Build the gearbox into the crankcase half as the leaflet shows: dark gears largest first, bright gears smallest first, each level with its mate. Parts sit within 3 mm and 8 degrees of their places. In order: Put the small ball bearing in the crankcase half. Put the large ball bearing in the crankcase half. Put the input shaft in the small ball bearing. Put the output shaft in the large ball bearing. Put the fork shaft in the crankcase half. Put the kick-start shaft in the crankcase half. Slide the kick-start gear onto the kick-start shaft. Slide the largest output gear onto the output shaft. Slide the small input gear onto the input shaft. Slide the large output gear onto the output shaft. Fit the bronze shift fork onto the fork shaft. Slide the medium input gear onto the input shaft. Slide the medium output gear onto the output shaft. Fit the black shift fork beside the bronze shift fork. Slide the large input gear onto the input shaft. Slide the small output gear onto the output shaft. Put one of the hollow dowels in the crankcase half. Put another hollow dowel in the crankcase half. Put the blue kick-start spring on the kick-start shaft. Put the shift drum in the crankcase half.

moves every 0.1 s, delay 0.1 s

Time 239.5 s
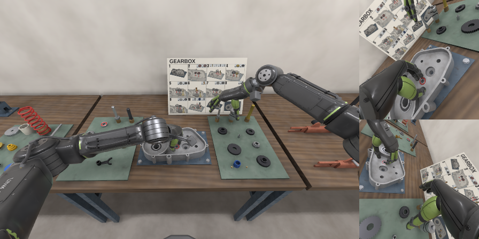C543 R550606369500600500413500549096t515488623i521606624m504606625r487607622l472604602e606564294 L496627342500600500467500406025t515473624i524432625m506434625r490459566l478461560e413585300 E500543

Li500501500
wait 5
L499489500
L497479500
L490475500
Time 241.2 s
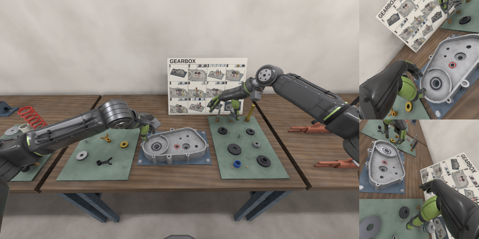C543 R550606369500600500413500549096t515488623i521606624m504606625r487607622l472604602e607564294 L467615347499600499473499404034t515477624i524429625m506429625r490459566l478461560e394577290 E500543

L456500507500497500500t500505500i500496500m500496500
L456498506500497500500
L456497506499497500500t500505500i500496500m500495500
L457498508499497500500i500497500
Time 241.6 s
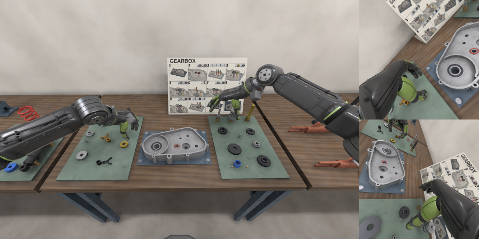C543 R550606369500600500413500549096t515488623i521606624m504606625r487607622l472604602e607564294 L448615350500600498478498403043t515482624i524424625m506424625r490459566l478461560e384573280 E500543

L458499508t500505500i500495500m500495500
L457498507500497501500m500497500
L458498506500497501500
L461499510500497500500e494493491
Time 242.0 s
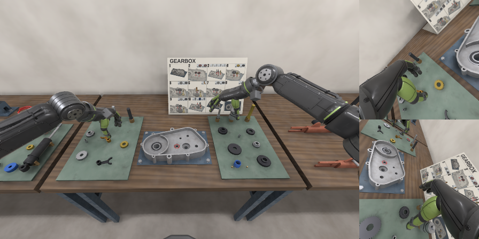C543 R550606370500600500413500549096t515488623i521606624m504606625r487607622l472604602e607564294 L429615354499600497482497402053t514487624i524419625m506419625r490459566l478461560e378570271 E500543

L462499515499496500500
L465501520499495500500
L467503524500495500500
L470505527500496501500
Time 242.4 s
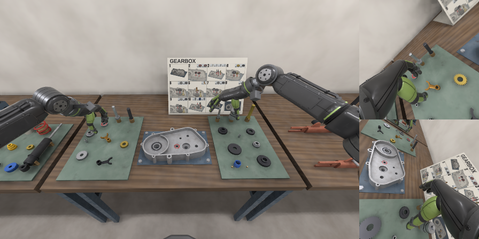C543 R550606370500600500413500549096t515488623i521606624m504606625r487607622l472604602e607564294 L412615361500600496488496401054t514487624i524419625m506419625r490459566l478461560e376569270 E500543

L475507529500496501500
L486513533
L495518535
L500518527
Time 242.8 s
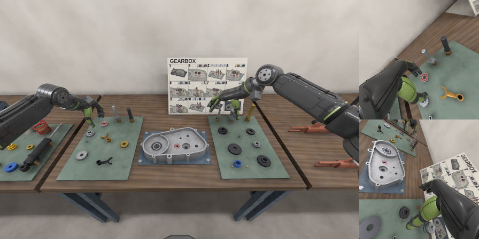C543 R550606370500600500413500549096t515488623i521606624m504606625r487607622l472604602e607564294 L403621375500600495492495400054t514488624i524419625m506419625r490459566l478461560e382571278 E500543

L502515516
L502512507
L501509502
hold
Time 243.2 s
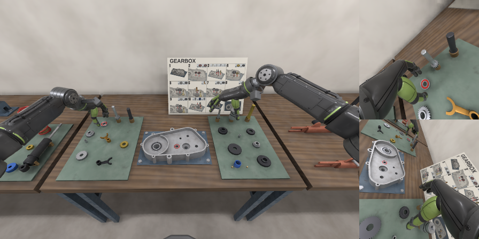C544 R549609371500600500413500550096t515488623i521606624m504606625r487607622l472604602e606567295 L402631385500600495492495400054t514488624i524419625m506419625r490459566l478461560e387578288 E500543

L500501499
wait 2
L501498499
hold
L501498499
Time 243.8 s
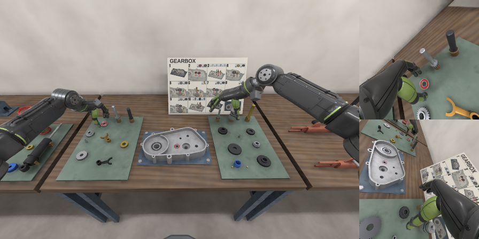C543 R550606369500600500413500549096t515488623i521606624m504606625r487607622l472604602e607564294 L403628382500600495492495400054t514488624i524419625m506419625r490459566l478461560e389575285 E500543

L502498499
hold
hold
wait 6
L501500498t501496500i500501500m500501500
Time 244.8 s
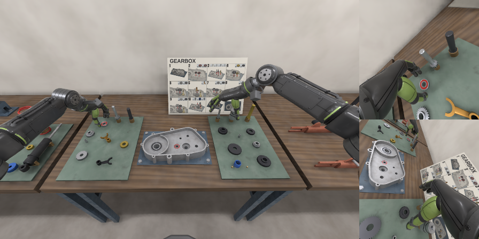C543 R550606369500600500413500549096t515488623i521606624m504606625r487607622l472604602e607564294 L403628382500600495492495400054t514488624i524419625m506419625r490459566l478461560e389575285 E500543

L501501498t501492500i499504500m500503500r500500498l501500498
L501503498t500497500i500501500m500501500r500501500l501500500
L501504498t500494500i500503500m500503500r500500499l500500499
L501504499t500499500i500501500m500501500r500500501l500500501
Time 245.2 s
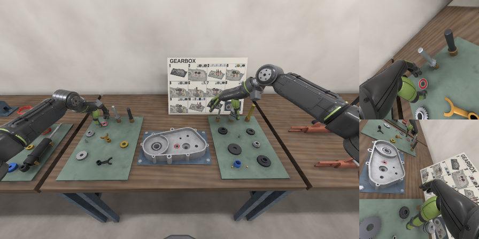C543 R550606369500600500413500549096t515488623i521606624m504606625r487607622l472604602e607564294 L404630382500600495492495400047t515482624i524421625m506420625r490460565l479461559e389576285 E500543

L500503499t500495500i500503500m500503500r500500499l500500499
L500502499t500499500i500501500m500501500r500500501l500500501
Lt500496500i500503500m500503500r499500500l500500499
Lt500503500i500501500m500502500r500500501l500500501
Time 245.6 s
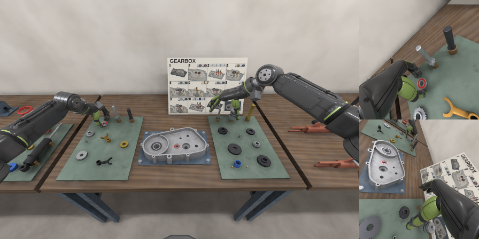C543 R550606369500600500413500549096t515488623i521606624m504606625r487607622l472604602e607564294 L403632382500600495492495400041t515479624i524423625m506423625r490460565l479461559e389576285 E500543

Lt500496500i500505500m500505500r500500501
Li500505500m500505500
Li500505500m500505500
Lt500496500i500505500m500505500
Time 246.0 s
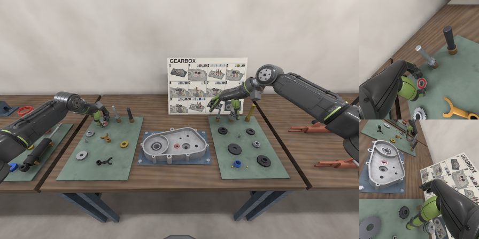C543 R550606369500600500413500549096t515488623i521606624m504606625r487607622l472604602e607564294 L404632382500600495492495400032t515476624i524429625m506429625r490460566l479461560e389577285 E500543

Lt500496500i500505500m500505500
Lt500496500i500505500m500505500
Lt500501500i500505500m500499500
Lt500497499i500501499m500501499
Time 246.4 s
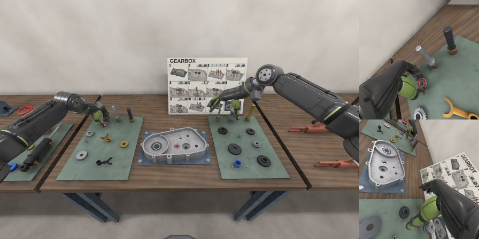C543 R550606369500600500413500549096t515488623i521606624m504606625r487607622l472604602e607564294 L404631382500600496492496400025t515473625i524434626m506433626r490460566l479461560e389576285 E500543

Lt500493498i499502499m500503499r500500498l500500499
Lt500492498m500504499r500500497l501500497
Lt500494499r500500497
Lr500500497l501500497
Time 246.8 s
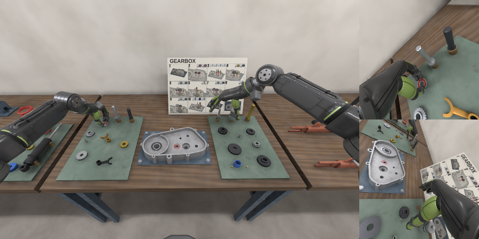C543 R550606369500600500413500549096t515488623i521606624m504606625r487607622l472604602e607564294 L404631382500600495492495400020t515469623i523435625m506434625r490460564l479461558e389576285 E500543

L500498499t500495499i500502500m500503499r500500497
L500496499t501494499m500504499r500500497l500500498
L500494499t501493498i500503499r500500497l500500498
L500491499l500499498
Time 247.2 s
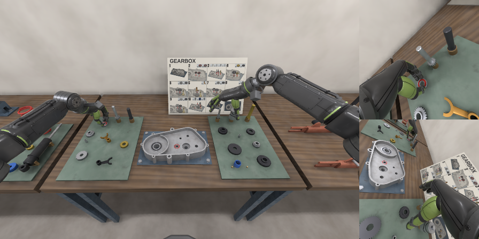C543 R550606369500600500413500549096t515488623i521606624m504606625r487607622l472604602e607564294 L403631382500600495492495400016t516466623i523437625m506435625r490460560l479461555e389576285 E500543

L500487498t500496499i500503499m500503499r500499498l500499498e498492500
L500484496t500497499m500503499r500499498l500499498
L501483493t499504502i501500501m500502501r500500508l500501506
L501485492t499504503i501500502m500502502
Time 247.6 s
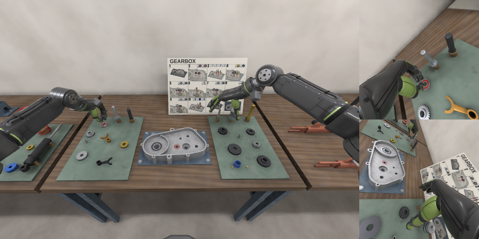C543 R550606369500600500413500549096t515488623i521606624m504606625r487607622l472604602e607564294 L403626381500600495492495400006t516461622i523440624m506440623r490459558l479460553e388574284 E500543

L500490495t499503502i500501501l500501506
L501496498t500498501i500504501m500504501
Lt500496500i500505500m500505500
L501499499t500496500i500506500m500506500
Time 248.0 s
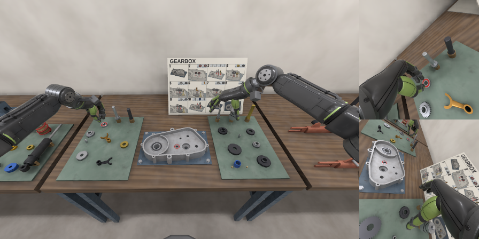C543 R550606369500600500413500549096t515488623i521606624m504606625r487607622l472604602e607564294 L404623379500600496492496400007t515464624i524441626m506442626r490460566l479461560e386572283 E500543

Lt500495500i500507500m500506500
Lt500496500
L500499498t500499500i499503499m500502499
Lt500495498i499504498m500503498r500500499l500500499
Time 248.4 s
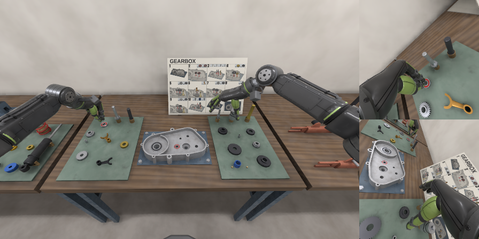C543 R550606369500600500413500549096t515488623i521606624m504606625r487607622l472604602e607564294 L404623379500600495492495400000t516459625i524448626m506449626r490460566l479461560e386572283 E500543

L500499499t500492497i499504498m500504498r500500497l500499498
Lt501487496i499504498m499506498l501500497
Lm499505498r500500497l501499497
Lt502489497m500504498r500500497
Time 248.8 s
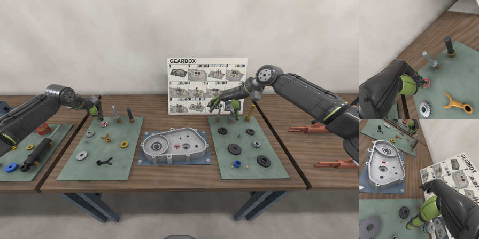C543 R550606369500600500413500549096t515488623i521606624m504606625r487607622l472604602e607564294 L403623379500600495492495400000t514459624i523452625m506451625r490460564l479461557e386572282 E500543

Lt501492497i500501499m500502498r500500497l500500498
Lt501493498m500502499r500500497l500500498
Lr499499498
Lt501492497l500499499
Lt501493498
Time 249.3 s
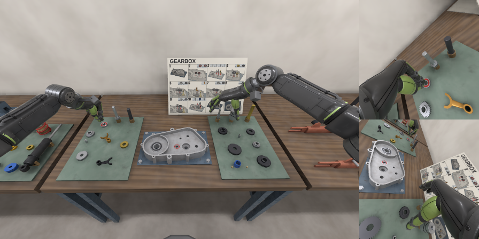C543 R550606369500600500413500549096t515488623i521606624m504606625r487607622l472604602e607564294 L403623379500600495492495400000t514459625i523452625m506450625r490459560l478460554e386572282 E500543

Li500500499r500500501l500500501
Lt501492498
Lt501493498m500502499
Lr500500501
Lt501494498r500500501l501500501
Lr500500502
Ll500501501
hold
Lt501493498
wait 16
L500500500i500497501
L500502502t501499499i501494501m500496500l501500501
L500504503501500500500t501514501i503481503m500485501r500500502l501500502
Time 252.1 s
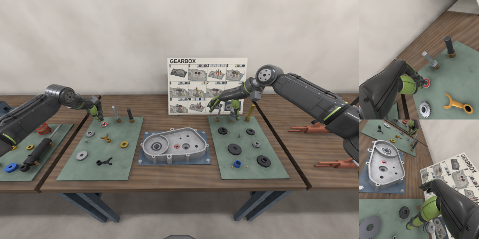C543 R550606369500600500413500549096t515488623i521606624m504606625r487607622l472604602e607564294 L403623379500600495492495400000t514459625i523452625m506450625r490459563l478461556e386572283 E500543

L499505503502500500500t500526500i503471501m501473501
L499505502t500525500i500475500m500480500r500500502l500500502
L500506500i498484498m500485499r500500502l500500502
L501506500i498493498
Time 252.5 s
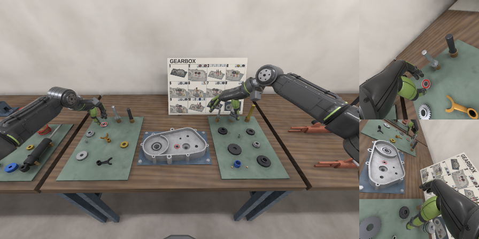C543 R550606369500600500413500549096t515488623i521606624m504606625r487607622l472604602e607564294 L403626381500600497492497400039t515480625i525427628m507427626r490459565l479461558e387574283 E500543

L501507500
L500507499m500498500
L500507498
L501506499
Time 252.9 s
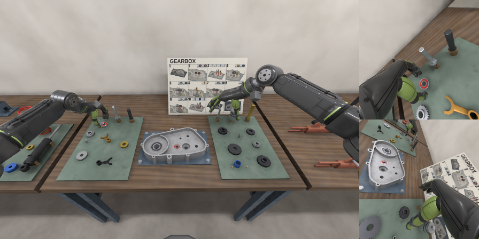C543 R550606369500600500413500549096t515488623i521606624m504606625r487607622l472604602e607564294 L403629381500600497492497400052t515486625i523420626m507420625r490459566l479461560e388575283 E500543

L502506499t500499500
L502504499t500494500i500503500m500502500r500500499l500500499
L501501499t500497500m500503500r500501500l501500500
Lt500496500l500500499
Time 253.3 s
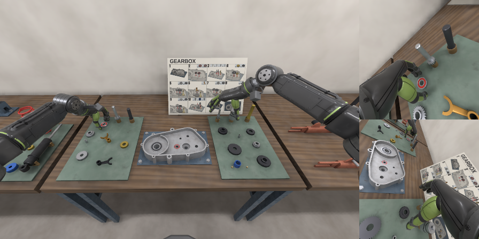C543 R550606369500600500413500549096t515488623i521606624m504606625r487607622l472604602e607564294 L403632381500600497492497400050t515485625i523421626m507420625r490459566l479461560e388577283 E500543

L500499499t500496500i500505500m500504500l500500501
Lt500496500i500505500m500505500
Lt500496500i500506500m500505500
Lt500496500i500506500m500505500
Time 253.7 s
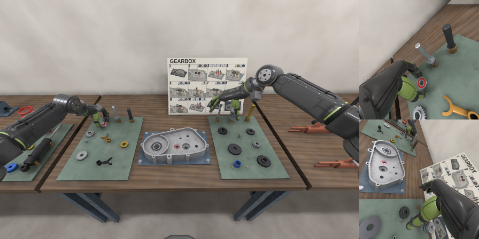C543 R550606369500600500413500549096t515488623i521606624m504606625r487607622l472604602e607564294 L403633381500600497492497400040t515480625i523426626m507425625r490460566l479461560e388577283 E500543

Lt500496500i500506500m500505500r500499500
Lt500495500i500506500m500505500l500500499
Lt500500499i500501500m500505500
Lm500502500
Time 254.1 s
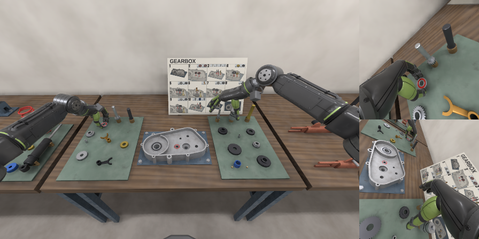C543 R550606369500600500413500549096t515488623i521606624m504606625r487607622l472604602e607564294 L403632381500600497492497400031t515477625i524432626m506431625r490460566l479461560e388577283 E500543

Lt500493499i500504499m500501499r500500499
Lt501488498i499507498m500502498r500500497l501500498
Lt501491499i500505499m500502499
Lt501491498i499506499m500503499r500500497l501500497
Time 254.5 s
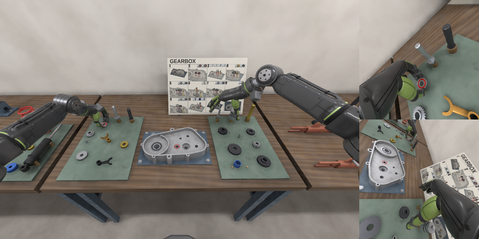C543 R550606369500600500413500549096t515488623i521606624m504606625r487607622l472604602e607564294 L403632381500600497492497400028t515476624i524433626m507432625r490460565l479461559e388577284 E500543

Lr500500497
Lr500500497l500500498
Lt501493499r500500497l500500498
Ll500500498
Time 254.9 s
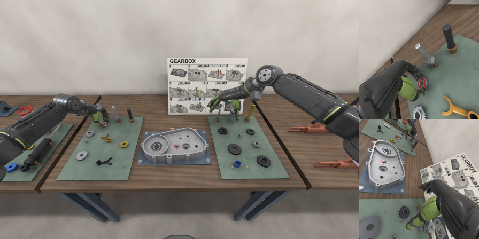C543 R550606369500600500413500549096t515488623i521606624m504606625r487607622l472604602e607564294 L403632381500600497492497400027t515475624i524433626m507433625r490460561l479461556e388577284 E500543

Lr500499498l500499498
L500498499i499505499
L500497499r500498499
L500495499
